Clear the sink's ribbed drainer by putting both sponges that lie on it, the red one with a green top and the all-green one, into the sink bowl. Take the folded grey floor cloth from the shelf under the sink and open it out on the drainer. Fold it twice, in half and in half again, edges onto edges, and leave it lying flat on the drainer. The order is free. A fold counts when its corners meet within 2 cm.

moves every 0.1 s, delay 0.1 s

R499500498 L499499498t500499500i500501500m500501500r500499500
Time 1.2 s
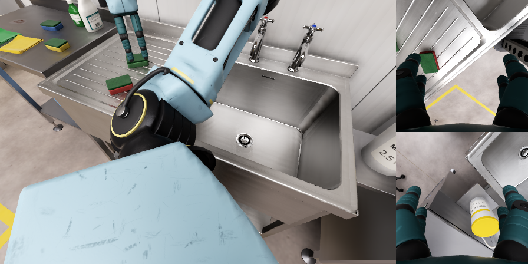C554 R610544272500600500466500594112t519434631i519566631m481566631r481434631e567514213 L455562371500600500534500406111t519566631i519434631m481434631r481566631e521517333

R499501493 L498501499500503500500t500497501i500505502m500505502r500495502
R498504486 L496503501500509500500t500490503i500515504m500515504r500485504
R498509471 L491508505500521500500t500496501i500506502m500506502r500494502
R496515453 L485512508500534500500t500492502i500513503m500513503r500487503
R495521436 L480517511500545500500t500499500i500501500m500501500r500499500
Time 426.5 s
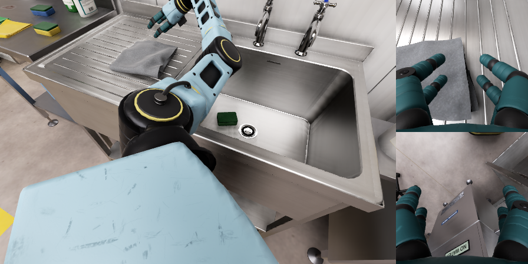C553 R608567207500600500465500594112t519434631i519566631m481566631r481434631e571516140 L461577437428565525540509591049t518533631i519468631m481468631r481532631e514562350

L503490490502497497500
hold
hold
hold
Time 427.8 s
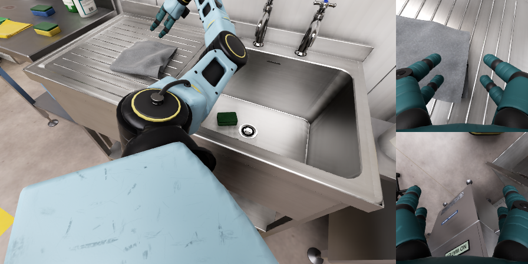C553 R607567207500600500465500594112t519434631i519566631m481566631r481434631e571516140 L464574433436574521508479597063t518540631i519461631m481461631r481539631e515558351

L507497493524470480500t500501500
L507497493524469480500t500502500i500497500m500497500r500503500
L507498494524469482500t500502500
L507499494524468484500t500504500i500495500m500495500r500505500
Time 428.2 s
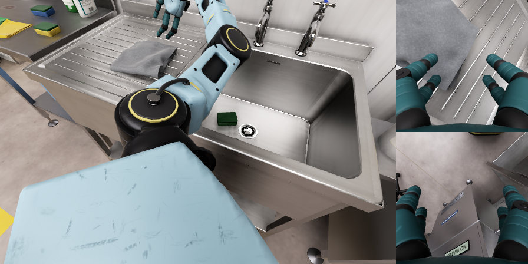C553 R608567207500600500465500594112t519434631i519566631m481566631r481434631e571516140 L467574431445581522470457585069t518543631i519457631m481457631r481543631e517555350

L508500493523467487500
L508501493523466489500t500505500i500495500m500495500r500505500
L509501494523465490500t500503500
L509502494523465490500t500504500i500495500m500496500r500505500
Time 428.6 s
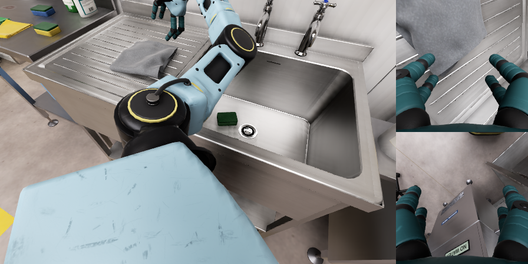C553 R605567204500600500466500594112t519434631i519566631m481566631r481434631e568517137 L469574428449582525438445556079t518548631i519453631m481453631r481547631e519556346

L509503494523464490500t500503500i500497500m500497500
L509505494523465490500t500504500i500495500m500495500r500505500
L509506494523465491500t500503500i500497500e507511494
L509508494523465491500t500505500i500495500m500495500r500504500e506513494
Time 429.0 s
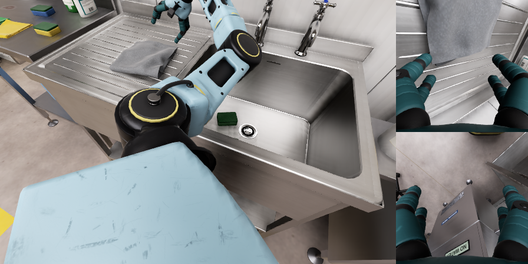C553 R607567207500600500465500594112t519434631i519566631m481566631r481434631e571516140 L472575428448582525418444512087t518552631i519448631m481448631r481552631e523558346

L509509494525466492500
L509511494526467492500t500504500i500495500m500496500r500504500
L509513494527467493500t500503500m500497500
L510515494528467494500t500504500i500496500m500495500r500505500
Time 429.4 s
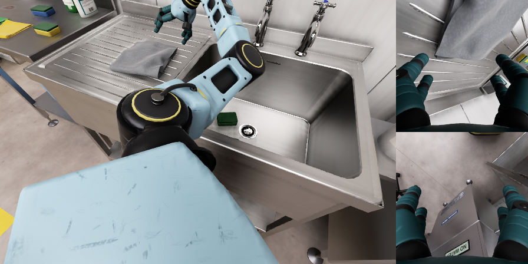C553 R607567207500600500465500594112t519434631i519566631m481566631r481434631e571516140 L475579427445579527417454467097t518557631i519443631m481444631r481556631e526564343

L510517494528467494500i500497500
L510518494528468494500t500505500i500495500m500495500r500505500
L509517495527469494500t500503500
L508516495525471495500
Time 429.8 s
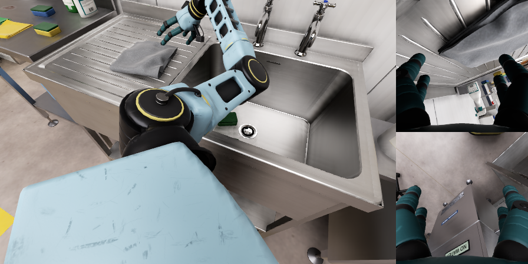C553 R605567204500600500466500594112t519434631i519566631m481566631r481434631e568517137 L478584424440574531433475430107t518562631i519438631m481438631r481561631e528571336

L506513496521476496500
L504510497515483497500
L502505498509490498500
L501502498
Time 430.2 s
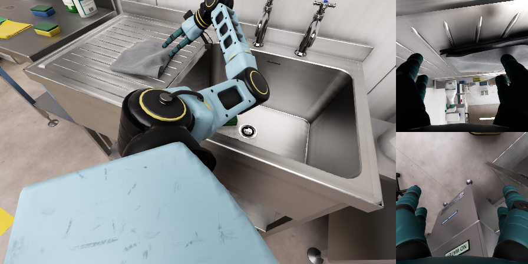C553 R607567207500600500465500594112t519434631i519566631m481566631r481434631e571516140 L481588424435570530453495412110t518563631i519437631m481437631r481563631e529574336

hold
hold
hold
L498499500t500499500i500501500m500501500
Lt500495501i500507502m500507502r500494502
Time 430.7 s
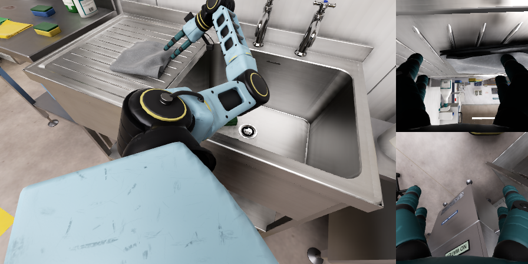C553 R605567204500600500466500594112t519434631i519566631m481566631r481434631e568517137 L481589422435569531455497411109t518563631i519437631m481437631r481563631e528574334

L496498502499499500500t500495500i500505500m500504500r500496500
L495497503499498500500t500490500i500510500m500509500r500491500
L494496505498498500500t500496500i500508499m500508499r500491499
L494496505498498500500t500492500i500507499m500510499r500491499
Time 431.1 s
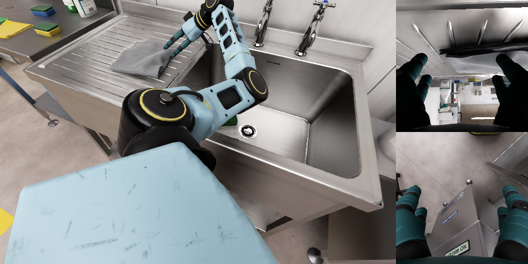C553 R605567204500600500466500594112t519434631i519566631m481566631r481434631e568517137 L479588424434570529456496410091t518554631i519446632m481446632r481554632e527573336

L493496505498498500500t500496499m500509499r500491499
L494496505498497500500t500491500i500509500m500508500r500493500
L493496505498497500500t500499500i500503500m500502500r500499500
L493496505498497500500t500495500i500509500m500508500r500492500
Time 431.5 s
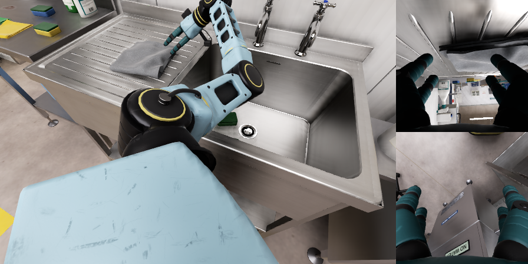C553 R607567207500600500465500594112t519434631i519566631m481566631r481434631e571516140 L478587427433570525460494409077t518547631i519454631m481455631r481546631e525570341

L493496505498498500500t500496500i500504500m500505500r500496500
L494496505498498500500t500489500i500512500m500512500r500489500
L494496505498498500500t500488500i500512500m500512500r500489500
L493496505498498500500t500488500i500512500m500512500r500489500
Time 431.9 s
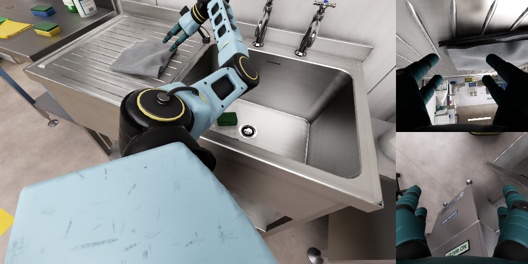C553 R607567207500600500465500594112t519434631i519566631m481566631r481434631e571516140 L476586429432570521462491408057t518537631i519464631m481465631r481537631e522568344

L493496505498498500500t500488500i500512500m500512500r500488500
L493497505498497500500t500489500i500511500m500505500r500488500
L491498507498497500500t500495500i500506500m500506500r500494500
L489499508498497500500m500503499r500498499
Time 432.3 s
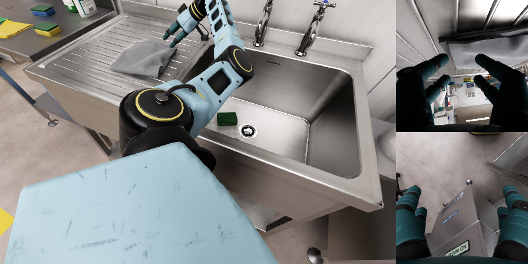C553 R607567207500600500465500594112t519434631i519566631m481566631r481434631e571516140 L474585431431571517465489407032t518524631i519476631m481474631r481524632e518565348

L488501508497497500500t500495499i500508498m500510498r500492498
L488502508497497500500t500499500i500501500m500501500r500498500
L489502506498497500500t500494498i500508498m500507498r500492498
L492501504t500500501i500499501m500498501r500501501
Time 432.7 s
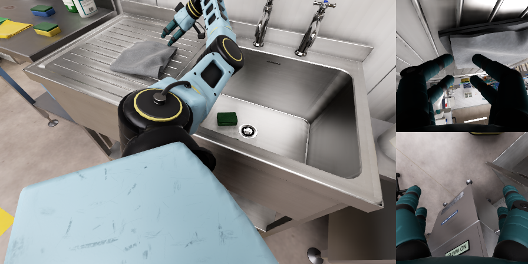C553 R607567207500600500465500594112t519434631i519566631m481566631r481434631e571516140 L470586434431571512469486406025t518521631i519480631m481480630r481520631e512561352

L495500501499499500500t500501501
Lt500502501
L499499499i500498500r500502500
hold
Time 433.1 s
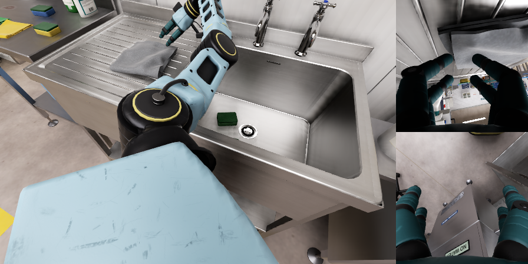C553 R608567207500600500465500594112t519434631i519566631m481566631r481434631e571516140 L469586434430571511470485406027t518522631i519479631m481478631r481521631e510559353

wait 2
L499501499
L499503499
L498506499
L498508499
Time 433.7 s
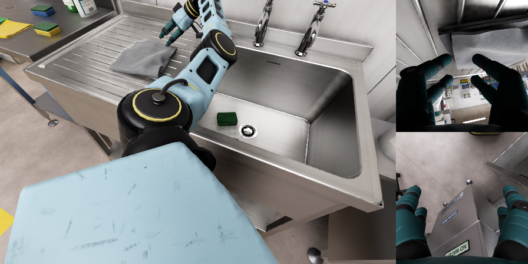C553 R607567207500600500465500594112t519434631i519566631m481566631r481434631e571516140 L469587434430571511470485406027t518522631i519478631m481478631r481522631e509560353

L498508499
L499506499
L499504499
hold
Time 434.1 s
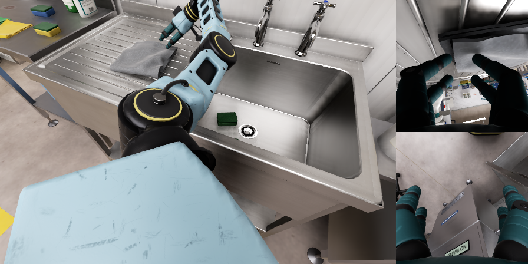C553 R607567207500600500465500594112t519434631i519566631m481566631r481434631e571516140 L469590435430571511470485406027t518522631i519478631m481478631r481522631e509561353

hold
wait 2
L500500498
L500502498
L500503498
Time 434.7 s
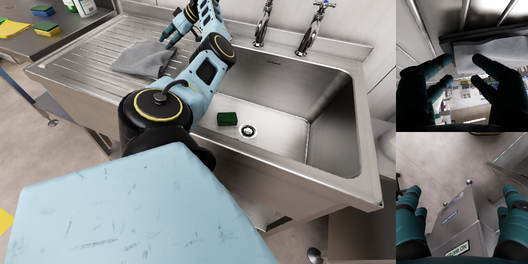C553 R607567207500600500465500594112t519434631i519566631m481566631r481434631e571516140 L469590435430571511470485406027t518522631i519478631m481478631r481522631e509561353

L499504498
hold
hold
hold
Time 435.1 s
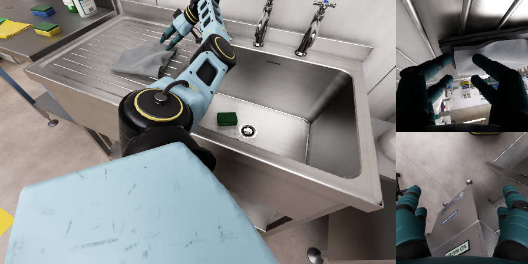C553 R607567207500600500465500594112t519434631i519566631m481566631r481434631e571516140 L469592434430571511470485406027t518522631i519478631m481478631r481522631e509562352

hold
L500500499
Lt500494500i500505500m500505500r500495500
L499500498
L499500497t500494500i500505500m500505500
L499500496t500494500i500505500m500505500r500495500
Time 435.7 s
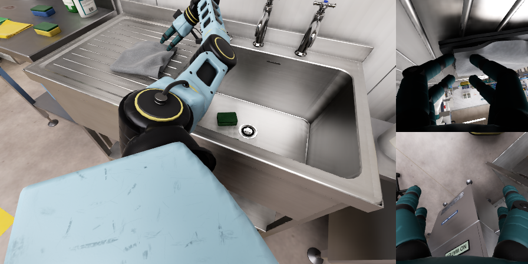C553 R607567207500600500465500594112t519434631i519566631m481566631r481434631e571516140 L469592434430571511470485406018t518517632i519482631m481483631r481518631e510562352

Lt500494500i500505500m500505500r500495500
L499499497t500493499i500505500m500505500
L499499497t500493499i500505500m500505500r500495500
L498499496t500494499i500505500m500505500r500495500
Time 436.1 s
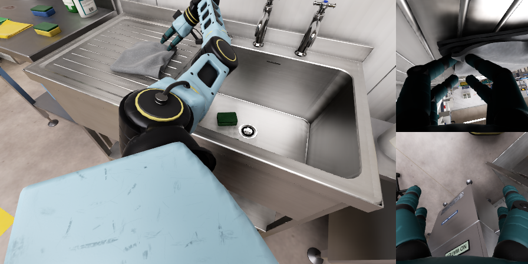C553 R605567204500600500466500594112t519434631i519566631m481566631r481434631e568517137 L469592432431571511469485406007t518510631i519487631m481488631r481513631e510563350

Lt500494500i500505500m500505500r500495500
Lt500494500i500506500m500505500r500495500
L499500498t500494499i500507499m500505500r500495500
Lt500498499i500504499m500505500r500495500
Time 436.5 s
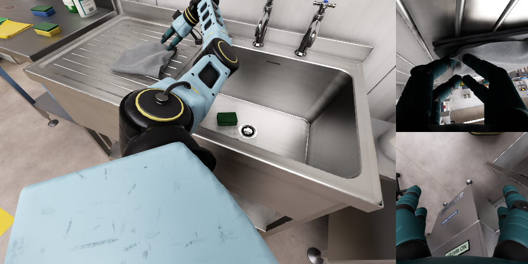C553 R605567204500600500466500594112t519434631i519566631m481566631r481434631e568517137 L468592431431571511469485406003t518507633i519488633m481493632r481507631e510564349

Li500504498m500506500r500495500
Lm500506499r500494499
Lt500495498i500508497m500506497r500495498
Lt500490496i500516494m500513493r500488494
Lt500486493i500522489m500520488r500481489
Lt500484492i500524488m500522487r500479488
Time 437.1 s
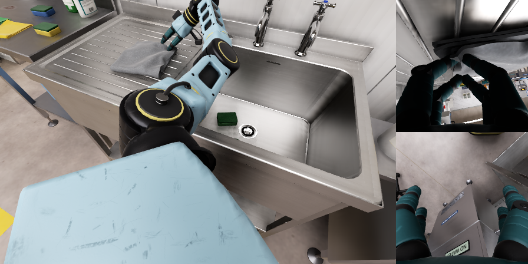C553 R605567204500600500466500594112t519434631i519566631m481566631r481434631e568517137 L468592431431571511469485406001t518507632i519489632m481495632r481506632e510564349

hold
L499499499m500521488
L499496500
L499492501
L499489501
L499488501
hold
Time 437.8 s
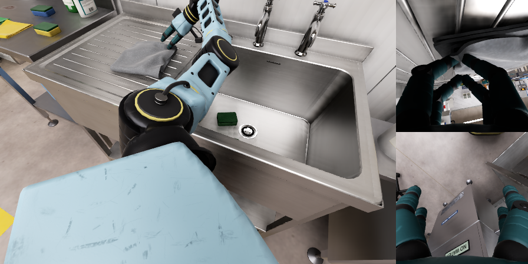C553 R607567207500600500465500594112t519434631i519566631m481566631r481434631e571516140 L468590434431571511470485406001t518507632i519489632m481495632r481506632e511562352

L499494500
hold
hold
hold
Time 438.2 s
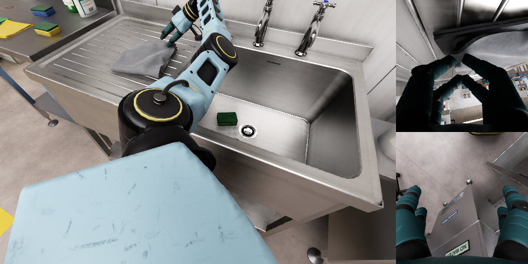C553 R607567207500600500465500594112t519434631i519566631m481566631r481434631e571516140 L468588434431571511470485406001t518507632i519489632m481495632r481506632e510561352

hold
L499499500
L498498502
L497498505
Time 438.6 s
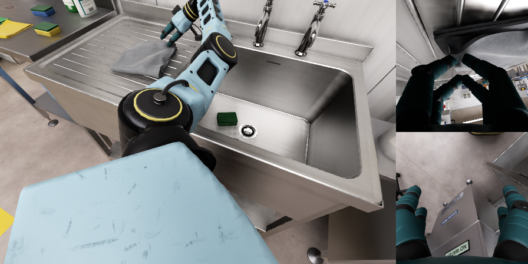C553 R608567207500600500465500594112t519434631i519566631m481566631r481434631e571516140 L468588434430571511470485406001t518507632i519489632m481495632r481506632e510561353

L497499507
L497502506
L498506504
L499506501
